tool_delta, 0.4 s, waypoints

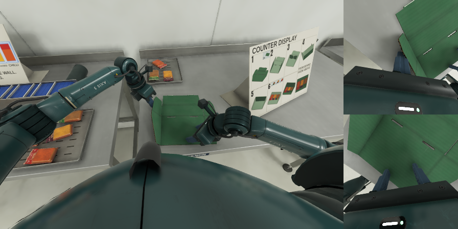R 90 463 268, -38 87 32, 64 0 77, 62. L -89 453 414, 32 95 2, 70 -23 -68, 0. Base. Head -8 52. Camera 481, 0 79 62, 100 0 0

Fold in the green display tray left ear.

R495500509501498500501 L539554510486477506500 B500500500
